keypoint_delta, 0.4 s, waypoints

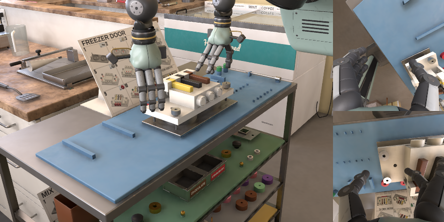R 177 412 1270, -4 100 -4, -67 -6 -74, 83, tips 0 -55 145, 23 102 129, 0 45 146, -23 102 129. L -64 363 891, 0 100 1, -24 -1 97, 98, tips 0 59 145, 23 -58 147, 0 -57 147, -23 -58 147. Base. Camera 566, -2 42 91, 100 4 0

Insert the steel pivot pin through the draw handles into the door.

R587516575484497482524505526t500513495i500500500m500482485r500500500 L501500501498500504500500495t500500500i500500500m500500500r500500500 B500500500
